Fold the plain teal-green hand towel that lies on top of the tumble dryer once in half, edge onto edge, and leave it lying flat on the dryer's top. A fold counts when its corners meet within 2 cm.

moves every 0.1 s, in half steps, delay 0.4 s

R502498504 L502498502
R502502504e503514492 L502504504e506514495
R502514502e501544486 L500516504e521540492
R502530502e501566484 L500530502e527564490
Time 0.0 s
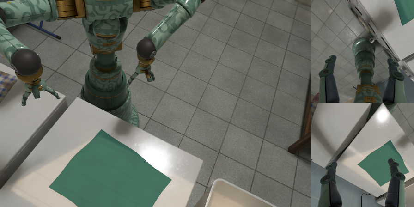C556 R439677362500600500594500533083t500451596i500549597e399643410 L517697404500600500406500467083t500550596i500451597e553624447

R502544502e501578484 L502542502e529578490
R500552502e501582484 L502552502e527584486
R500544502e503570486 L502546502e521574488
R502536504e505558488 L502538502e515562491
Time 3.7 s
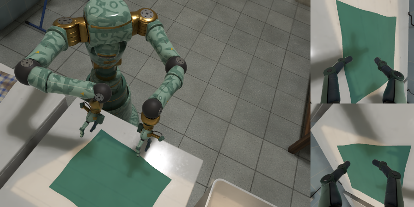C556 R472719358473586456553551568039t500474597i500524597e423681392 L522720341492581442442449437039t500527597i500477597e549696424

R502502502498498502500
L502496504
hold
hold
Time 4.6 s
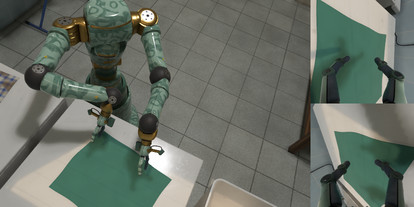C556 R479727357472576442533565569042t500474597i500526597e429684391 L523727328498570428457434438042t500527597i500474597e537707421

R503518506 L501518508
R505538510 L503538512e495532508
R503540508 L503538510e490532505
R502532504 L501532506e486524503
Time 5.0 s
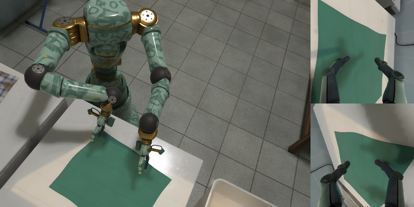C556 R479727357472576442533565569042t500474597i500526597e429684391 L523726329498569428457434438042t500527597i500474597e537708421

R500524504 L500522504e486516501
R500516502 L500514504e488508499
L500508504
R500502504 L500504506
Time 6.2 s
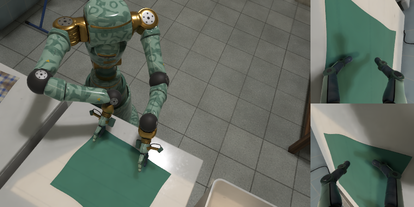C556 R479737363472576442533565569037t500474597i500522596e430689390 L524737336497571429458435437038t500527597i500478596e538721426

R496500554i500512500e514478501 L503502566506502504500i500490500e479544532
R496500552i500513500e516478501 L503502562504502504500i500490500e475540530
R496502546e518476501 L502502554504500504500i500489500e474534526
R495502538i500513500e518476501 L500502546504500504500e476526518
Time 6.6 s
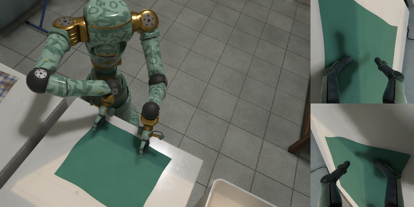C556 R478737375472576442533565569038t500474597i500522597e430688390 L524737350493573432459436436040t500527597i500476596e539733434

R496502530i500514500e514482501 L499502534504502502500i500488501e481518512
R496500520i500515500e510484503 L500500522e485508507
R494490501i500516500e498476506 L494492503i500487501e487496493
R491480487500500500500e485476507 L489482487i500487500e482486478
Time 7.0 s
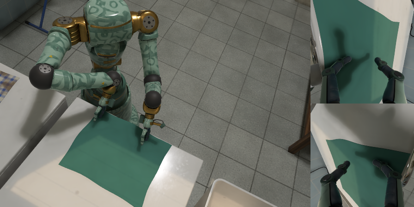C556 R477737385472576442533565569038t500474597i500523596e433683390 L525737363490574434460436434040t500527597i500476596e534742440

R495476494i500512499e488482505 L499474488e480484476
R501474508i500503500 L516472499i500498500
R510476527i500492500 L537476511i500507500
R515482539i500489501e532478505 L555482517i500509500
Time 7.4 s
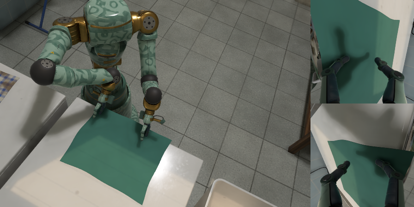C556 R476735387472576442533564569046t500473597i500530597e435678391 L524736365489575435460437433045t500527597i500471597e530744442

R518490546i500490500e544470508 L565490519i500508500
R520498550e553472510 L568498522
R518506546e551478510 L565504519
R515510539e546492508 L557510517
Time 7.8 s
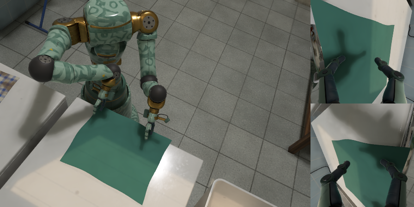C556 R477731389472576442533564569050t500473597i500534597e435674392 L530731365489575435460437433049t500527597i500467597e529742438

R511516531 L541516513
R506520523 L527518510
R501512512 L513512507
R500504504
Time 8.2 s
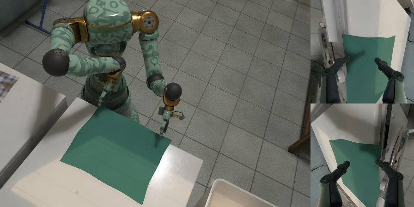C556 R481731399472576442533565569043t500473597i500527597e445668394 L544731369489575435460437433043t500527597i500473597e537742441

hold
hold
hold
hold
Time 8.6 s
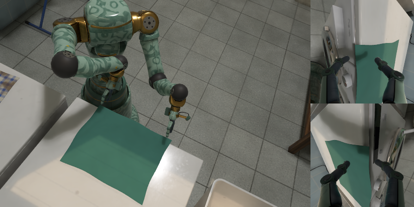C556 R483734403472576442533565569042t500473597i500526597e452670395 L550734371489575435460437433043t500527597i500473597e540743444

L498500500
L496500498
L496498500
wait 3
R498512498 L498512500
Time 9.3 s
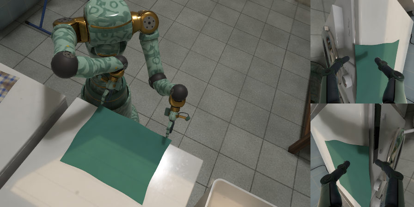C556 R483734403472576442533565569042t500473597i500526597e452670394 L549734370489575435460437433043t500527597i500473597e540743444

R497526494 L496526496
R495532494 L495534494
R493534491 L495534492
R491524487 L493524487
R489512483 L490512481
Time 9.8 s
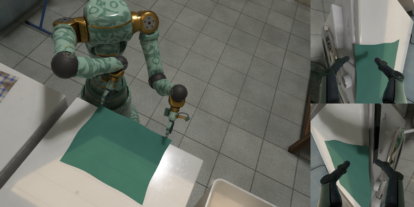C556 R483735402472576442533565569042t500473597i500526597e452671394 L549735370489575435460437433043t500527597i500473597e539744444

R488502479 L486500479500500500500
R488494479t500505500i500495500 L488492479t500495500i500505500
R493488489 L495488490
R500484502t500505500i500495500 L500484502i500505500
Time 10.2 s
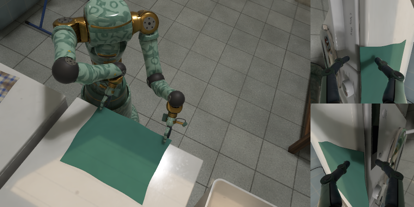C556 R481742400472576442533565569042t500473597i500526597e451675393 L548743367489575435460437433043t500527597i500473597e538746445

R503484510t500505499i500493499 L505482508t500496499i500507499
R503486512t500513497i500482495 L507482511t500488497i500518495
R503490508t500501500i500499500 Lt500480493i500527488
Lt500502501i500497501
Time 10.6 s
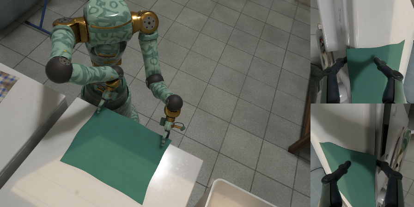C556 R479742396472576442533564569036t500477597i500524597e447674392 L546742363489575435460437433037t500524597i500476597e536743442

L500498502
Rt500504500i500497501 Lt500503504i500495506
Rt500505500i500496500 Lt500497501i500501502
Rt500505500i500495500 Li500505500
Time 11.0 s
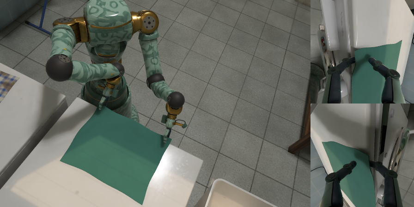C556 R480739397472576442533565569016t500486595i500512595e448673393 L547739365489575435460437433010t500512594i500491593e537743442

Rt500505500i500495500 Lt500494499i500502499
Rt500505500i500495500 Lt500494499i500501499
Rt500505500i500495500 Lt500495500
Rt500505500i500499500 Lt500496500
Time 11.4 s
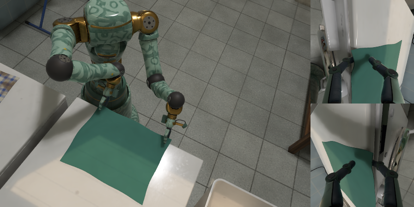C556 R480739397472576442533565569021t500484596i500516597e448673393 L547739365489575435460437433017t500515597i500487597e537743442

Rt500505500 Lt500496500
Rt500505500 Lt500495500
Rt500505500 Lt500495500
Rt500505500 Lt500496500
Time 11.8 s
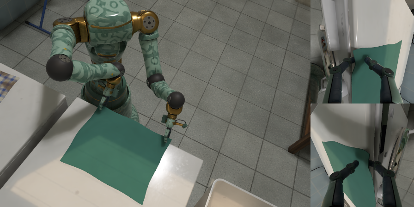C556 R480739397472576442533565569012t500490596i500513597e448673393 L547739365489575435460437433010t500508596i500487597e537743442

Rt500505500 Lt500495500
Rt500505500 Lt500498500i500502500
Rt500504497i500491497 Lt500494497i500512496
Rt500506496i500487495 Lt500495496
